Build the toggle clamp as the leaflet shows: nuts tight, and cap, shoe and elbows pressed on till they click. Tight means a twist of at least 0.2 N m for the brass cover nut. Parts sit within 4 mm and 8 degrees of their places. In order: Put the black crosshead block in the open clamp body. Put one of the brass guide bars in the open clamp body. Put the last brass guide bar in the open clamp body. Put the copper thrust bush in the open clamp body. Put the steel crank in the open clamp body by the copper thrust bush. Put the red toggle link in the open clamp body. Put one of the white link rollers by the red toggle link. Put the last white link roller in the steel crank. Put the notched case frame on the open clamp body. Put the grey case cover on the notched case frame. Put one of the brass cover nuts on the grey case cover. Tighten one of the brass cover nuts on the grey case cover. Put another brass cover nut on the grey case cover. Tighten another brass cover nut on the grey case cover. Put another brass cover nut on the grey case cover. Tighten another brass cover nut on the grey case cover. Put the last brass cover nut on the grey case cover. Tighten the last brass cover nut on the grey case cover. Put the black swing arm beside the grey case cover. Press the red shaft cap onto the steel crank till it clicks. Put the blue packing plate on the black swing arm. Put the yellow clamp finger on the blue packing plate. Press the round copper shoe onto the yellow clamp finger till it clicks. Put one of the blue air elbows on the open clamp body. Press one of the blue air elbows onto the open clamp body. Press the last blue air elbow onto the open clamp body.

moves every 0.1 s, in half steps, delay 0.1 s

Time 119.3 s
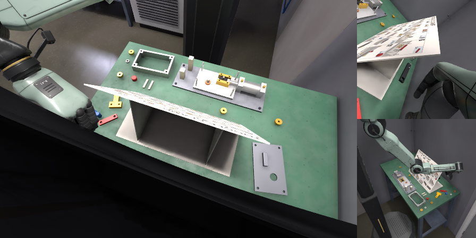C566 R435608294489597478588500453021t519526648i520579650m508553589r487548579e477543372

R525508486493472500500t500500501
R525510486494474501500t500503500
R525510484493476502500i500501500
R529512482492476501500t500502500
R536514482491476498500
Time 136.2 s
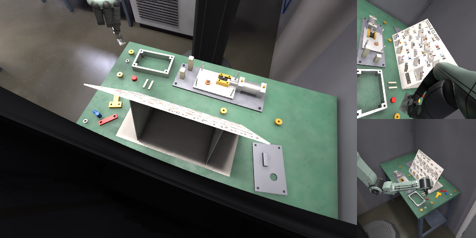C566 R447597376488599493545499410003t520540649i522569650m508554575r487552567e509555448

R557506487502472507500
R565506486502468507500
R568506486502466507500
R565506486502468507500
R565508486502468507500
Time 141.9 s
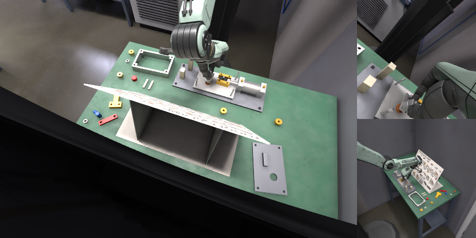C566 R528625351520598492548497588003t520540649i521569650m508554575r487552567e526538404

hold
hold
R500502500
R500504500
R500506500
R500506500500498503500
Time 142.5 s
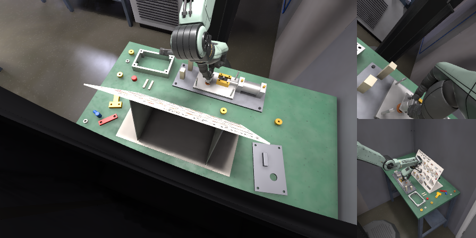C566 R528626351520598492548497588003t520540649i521569650m508554575r487552567e526538404

R500506500501494506500
R503504500504492508500
R503502500506492509500
R502500497504492511500
R503502500504492511500t500508498i501492498
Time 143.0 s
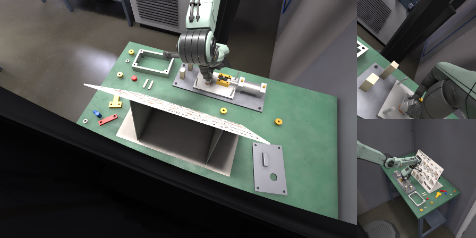C566 R528627351516599495544497590003t520540649i521569650m508554575r487552567e528535400

R503502500504494508500
R503502500504496505500
R503502500502496504500t500507498i501493497
Rt500505499i501494498m500500501r500499501
Rm500499502r500499502
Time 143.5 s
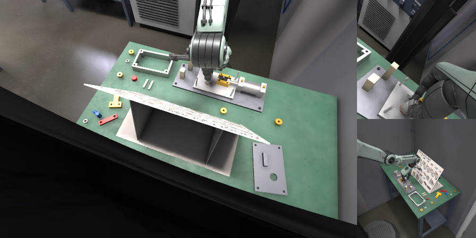C566 R529628350508600499538497592003t519540649i521569650m508554575r487552567e530531396

R499502502t500508498i501492498
Rt501509497i502490497r499500500
Ri502491497m500501499r500500499
Rt500507498i501492497
Rt500506499i500494498m500500499
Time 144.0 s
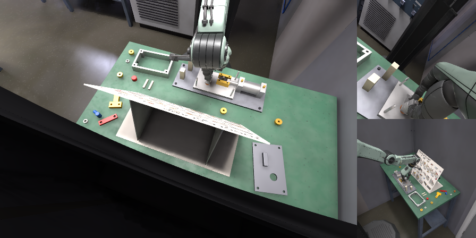C566 R529628351508600500538497592002t519540649i522569650m508553577r486551569e530531396

Rt500502500i500498500m500499501
Rt501500500i500501500r499500501
Rt500499500
Ri500501500
Rt500499500i500501500
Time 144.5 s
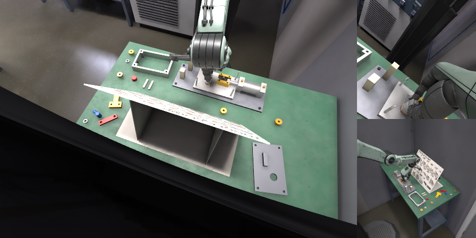C566 R529628351508600500538497592005t519539649i522571650m508553577r486551569e530531396

Rt500497499i500503500
Rt500493500i499508500m500500502r501499503
Rt500492500i499510500m500499506r501499506
Rt500495500m500499504r501499506
Rm500497505r500499506
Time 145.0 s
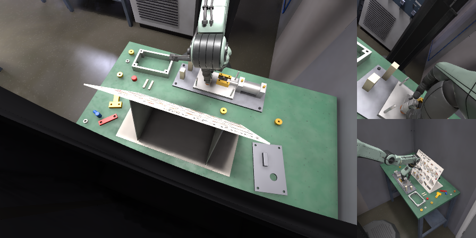C566 R529628351508600500538497592016t519531649i521580650m509552581r486550574e530531396

Ri499501500m500498505r500499505
Rr500499503
hold
Rm499501502
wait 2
R500496500499504502500m500501501r500500501
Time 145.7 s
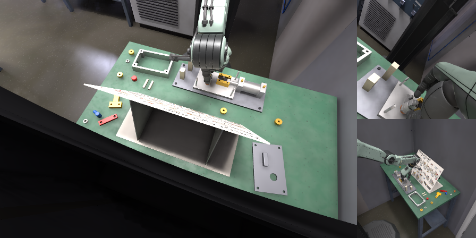C566 R529628351508600500538497592017t519530649i520582650m508551588r487549579e530531396

R500492500496510505500m500501501
R502488501494516505500m500501501
R500484503491522506500m500501501
R500482503490528507500
R503482502490532507500
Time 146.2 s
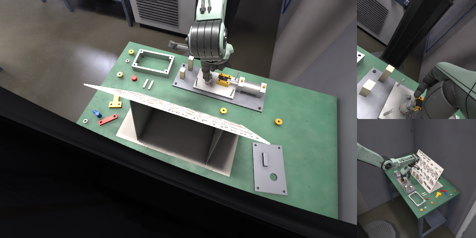C566 R528625351503600493551505586018t519530649i520582650m508552589r487549580e531540405

R500482503490532507500
R498482503491534506500
R492482504494534505500
R482486504495534504500
R472486504499534502500
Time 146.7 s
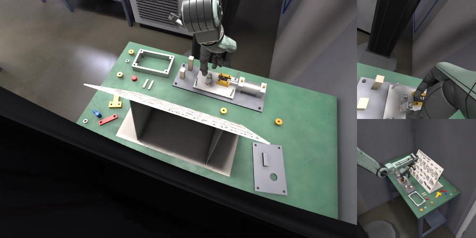C566 R527619351493599486575515564018t519530649i520582650m508552589r487549580e531549419

R466486505500534500500
R464486505500534500500
R461486509502536501500
R461484506500536500500
R461486506500534500500
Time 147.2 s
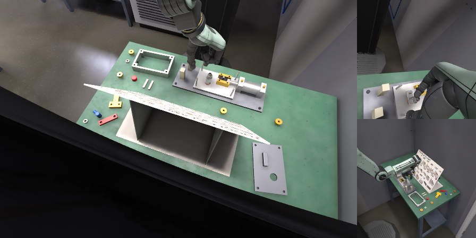C566 R517615354488599489592515535018t519530649i520582650m508552589r487549580e527552424

R462486507502534501500
R462486507502534501500
R458486506500534500500
R456486505500536500500
R448488499500536497500
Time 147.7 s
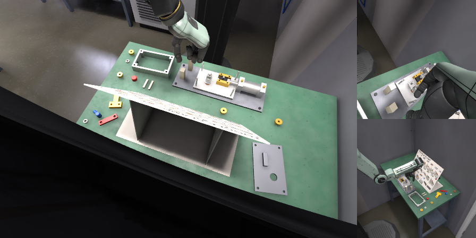C566 R506611356485599495599515503018t519530649i520582650m508552589r487549580e523553429

R436490495498534496500
R427492491498534496500
R422494487498534496500
R418494486498534493500
R416494485496534492500
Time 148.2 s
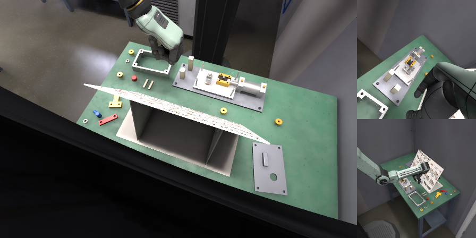C566 R487609354489599498595510469018t519530649i520582650m508552589r487549580e515551429

R414496485496534495500
R415494487496534495500
R417494488496534495500
R417494488496534495500
R417494488496534495500
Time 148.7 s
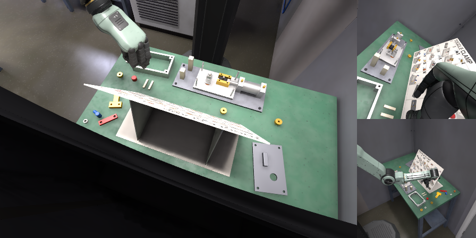C566 R464608350495600498580503439018t519530649i520582650m508552589r487549580e501544426

R415492487495534494500
R416492485495534494500
R415494484496534495500
R420494487496532495500
R428494489496530495500
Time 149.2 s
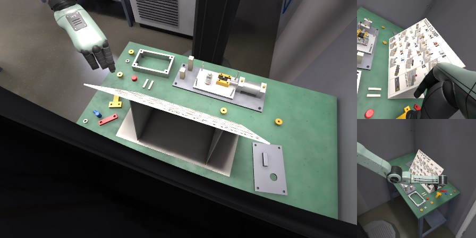C566 R443606347501600496558496419018t519530649i520582650m508552589r487549580e486532423

R444496491497524498500
R462496494497516500500
R482498497
hold
R501500498
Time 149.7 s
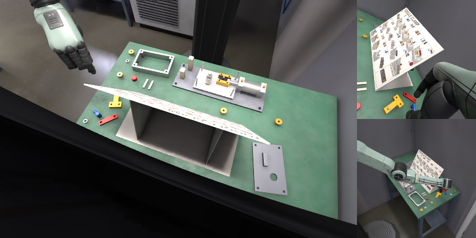C566 R430605345504600494542493409018t519530649i520582650m508552589r487549580e476521421

R501500498500500500500
hold
hold
hold
Rt500497501i500504501
Rt500486502i499517502
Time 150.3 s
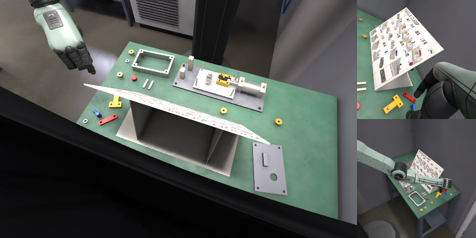C566 R430605345504600493542493409018t519530649i520582650m508552589r487549580e476521421

Rt500471502i499530501
Rt500465499i500531499
Rt501473497i501525496
Rt501485497
hold
